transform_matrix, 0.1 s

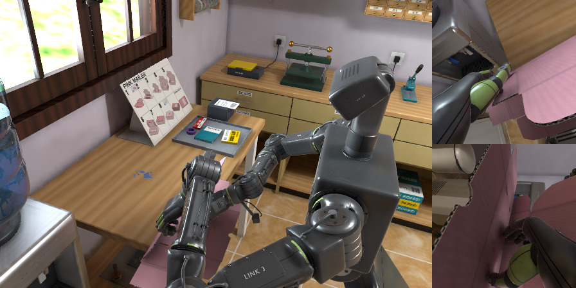R 446 -15 837, 76 -16 -63, 25 97 6, 69, tips 15 5 124, 21 89 126, 4 89 125, -12 90 122, -28 90 109. L 392 151 961, -27 -11 -96, -95 -12 28, 0, tips 64 -96 79, 23 -80 105, 5 -84 111, -13 -79 106, -31 -69 91. Base. Camera 114 782 1644, 27 -81 -52, -94 -35 5
right matrix: -0.603 0.253 0.757 0.446 0.206 0.966 -0.158 -0.015 -0.771 0.060 -0.634 0.837; gripper: 0.069; thumb: 0.015 0.005 0.124; index: 0.021 0.089 0.126; middle: 0.004 0.089 0.125; ring: -0.012 0.090 0.122; little: -0.028 0.090 0.109
left matrix: 0.149 -0.952 -0.266 0.392 -0.986 -0.124 -0.108 0.151 0.070 0.279 -0.958 0.961; gripper: 0.000; thumb: 0.064 -0.096 0.079; index: 0.023 -0.080 0.105; middle: 0.005 -0.084 0.111; ring: -0.013 -0.079 0.106; little: -0.031 -0.069 0.091
base: 0.000 0.000 0.000

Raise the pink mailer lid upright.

right matrix: -0.607 0.255 0.752 0.447 0.208 0.965 -0.159 -0.016 -0.767 0.060 -0.639 0.832; gripper: 0.068; thumb: 0.021 0.007 0.124; index: 0.022 0.088 0.126; middle: 0.004 0.090 0.125; little: -0.027 0.092 0.108
left matrix: 0.117 -0.943 -0.312 0.378 -0.991 -0.091 -0.098 0.150 0.064 0.321 -0.945 0.951; gripper: 0.001; index: 0.023 -0.081 0.105; middle: 0.005 -0.083 0.111
